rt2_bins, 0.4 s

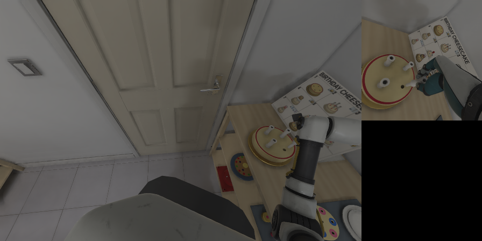R 524 -359 182, 1 -10 -100, 97 -25 4, 10, tips 14 31 124, 24 52 125, 6 59 126, -10 43 57, -22 41 52. Base. Camera 60 23 695, 55 22 -80, 37 -93 0

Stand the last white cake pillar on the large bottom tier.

0 126 131 123 125 127 130 255 128 127 129 128 128 128 128 128 128 128 128 128 128 128 129 128 128 128
